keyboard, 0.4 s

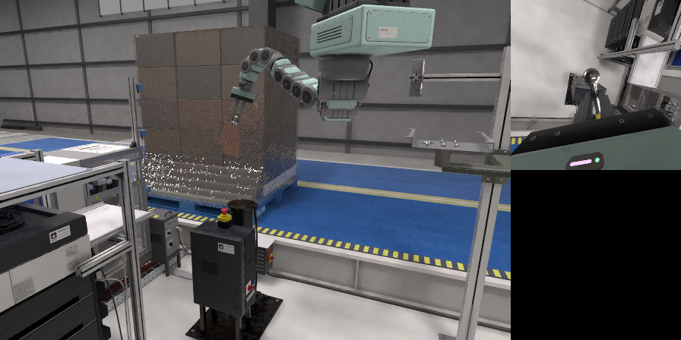R -96 158 1674, -30 95 4, -95 -30 -5, 15. Base. Camera 1661, 0 24 97, 100 0 0

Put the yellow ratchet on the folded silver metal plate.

> x15 B -70 -114 -4.6
